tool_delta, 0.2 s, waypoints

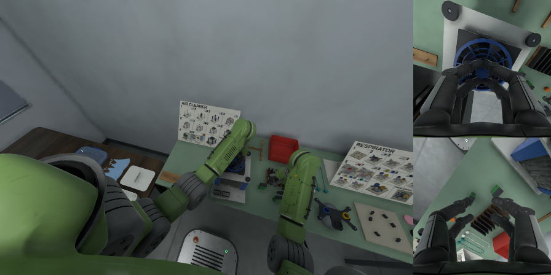R 356 718 254, 0 100 0, -48 0 88, 35, tips 18 -26 147, 18 25 146, -18 25 146, -18 -25 146. L 150 685 386, 0 100 1, 100 0 5, 0, tips 19 5 145, 18 -6 145, -18 -5 145, -18 6 145. Base. Head 17 52. Camera 887, 0 79 62, 100 0 0

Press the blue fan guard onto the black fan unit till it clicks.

R500500500500500500499i500500500m500500500r500500500 L501499499500500500541t499524502i500473502m500472502r500527502 B500500500
